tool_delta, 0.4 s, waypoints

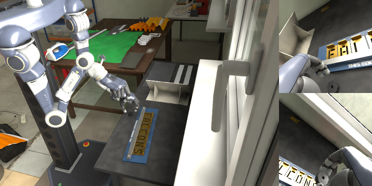R -124 611 837, 12 99 -3, 95 -12 -27, 21, tips 16 27 124, 24 63 126, 7 63 125, -10 43 56, -22 42 51. L -113 815 1003, 0 100 0, -97 0 -23, 43, tips 15 -18 124, 24 -76 125, 6 -76 125, -10 -40 66, -22 -39 60. Base. Camera 1579, -4 57 82, 100 7 0

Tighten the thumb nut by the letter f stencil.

R500500500500500500485t501512497i499494498m500496498r500500500l501500500 L501502524501501500501t500500500i500500500m500500500r500500499l500500500 B500500500
